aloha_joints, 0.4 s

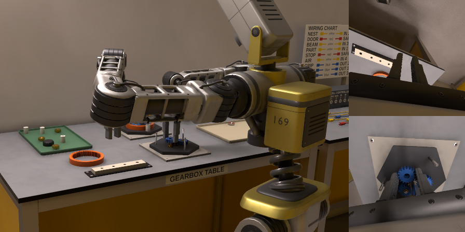R joints 85 21 -90 93 -95 88 -19, 443 -46 906, 1 -1 -100, 100 1 1, 38. L joints 114 82 -98 126 102 -100 42, 320 330 1021, 0 0 -100, 4 100 0, 20. Torso joints 398. Base. Camera -666 1165 1409, 65 -72 -25, -73 -68 4
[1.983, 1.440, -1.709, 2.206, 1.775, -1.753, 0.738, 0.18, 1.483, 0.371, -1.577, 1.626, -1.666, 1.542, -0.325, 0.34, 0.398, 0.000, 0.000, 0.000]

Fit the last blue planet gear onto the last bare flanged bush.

[1.983, 1.440, -1.708, 2.206, 1.775, -1.754, 0.739, 0.18, 1.488, 0.371, -1.598, 1.626, -1.663, 1.524, -0.305, 0.00, 0.398, 0.000, 0.000, 0.000]
